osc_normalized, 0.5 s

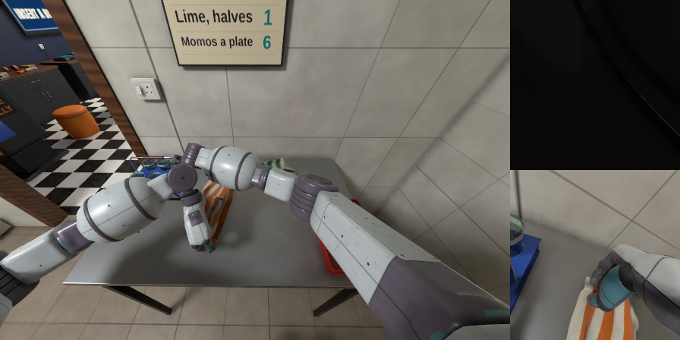R 789 204 881, 1 1 -100, 92 -38 0, 20, tips 21 34 153, 30 75 155, 6 75 154. L 417 177 916, 0 0 -100, 87 50 0, 0, tips 19 -46 154, 30 -62 155, 5 -60 154. Base. Head 0 43. Camera 166 0 1502, 73 0 -68, 0 -100 0

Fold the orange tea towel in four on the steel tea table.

[0.000, 0.000, 0.000, 0.000, 0.000, 0.000, 0.97, 0.005, 0.039, 0.003, 0.000, -0.061, -0.004, 0.000, -0.048, 0.001, 0.000, 0.000, 0.000, 0.000, 0.000, 0.000, 1.00, 0.000, 0.000, 0.000, 0.000, 0.000, 0.000, 0.000, 0.000, 0.000, 0.000, 0.000, 0.000, 0.000, 0.000]
